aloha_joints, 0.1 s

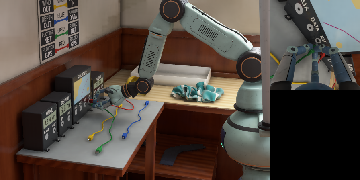R joints 7 46 113 -8 -50 63, 640 -59 881, 90 -1 -44, 21 -87 45, 7, tips 0 -15 145, 4 2 141, -13 7 145. Torso joints 280. Base. Camera 15 1644 1487, 24 -93 -29, -97 -26 2
[0.124, 0.798, 1.969, -0.143, -0.872, 1.101, 0.05, 0.000, -0.015, 0.145, 0.004, 0.002, 0.141, -0.013, 0.007, 0.145, 0.280, 0.000, 0.000, 0.000]

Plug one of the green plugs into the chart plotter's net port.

[0.134, 0.809, 1.946, -0.180, -0.863, 1.121, 0.00, 0.000, -0.008, 0.141, 0.005, 0.002, 0.141, -0.006, -0.001, 0.140, 0.280, 0.000, 0.000, 0.000]
